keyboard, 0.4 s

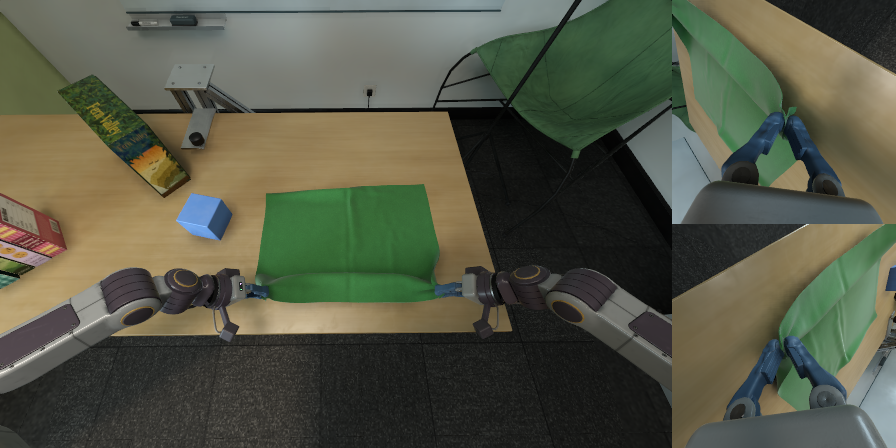R 247 604 133, -61 78 13, -77 -62 14, 2. L -172 600 129, 60 79 16, -77 62 -15, 2. Base. Head 0 63. Camera 1416, 0 89 45, 100 0 0

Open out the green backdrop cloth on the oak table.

R> d2 f35 s42 k1 q9 l7 z10 L> a2 f36 s42 k1 e9 j7 z10
